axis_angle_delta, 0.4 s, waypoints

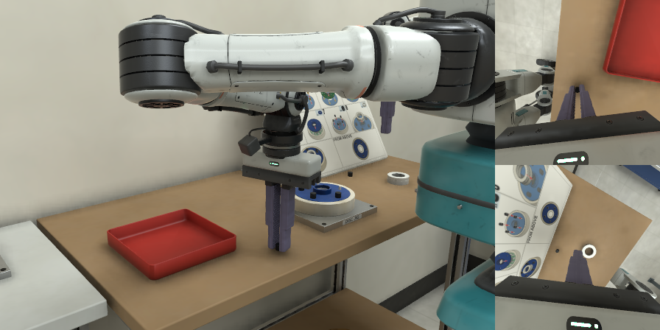R 457 -281 972, 0 0 -100, -95 -30 0, 0. L 312 230 860, 0 0 -100, 95 31 0, 12. Base. Camera -253 765 1236, 74 -61 -29, -63 -77 0

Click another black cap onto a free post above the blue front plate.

right position: 0.0 0.0 0.0
left position: 0.7 -2.1 5.4; rotation: 0.60 0.80 -0.03 0.1; gripper: 0.0
base: 0.0 0.0 0.0
